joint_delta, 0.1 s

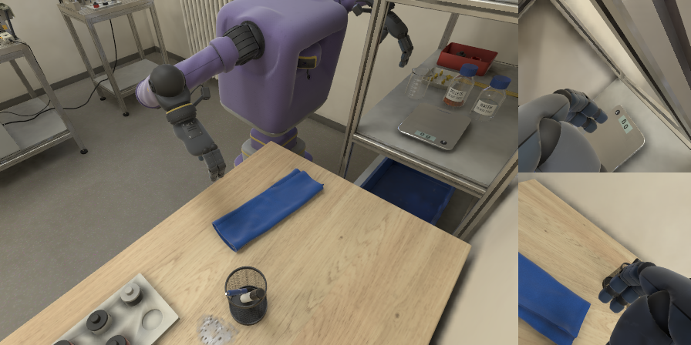R joints -44 68 82 102 80 -84 1, 333 -641 1083, 0 0 -100, 97 -23 0, 62, tips 17 1 105, 26 79 106, 7 79 106. L joints 120 6 -83 94 77 -96 87, 469 -47 1175, 0 0 -100, -100 0 0, 83, tips 17 11 104, 26 -92 107, 7 -92 107. Torso joints 326. Camera 771 -931 1553, -49 52 -70, 74 67 -3

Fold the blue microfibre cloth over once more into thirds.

R500500500499501497500499t500500500i500500500m500501499
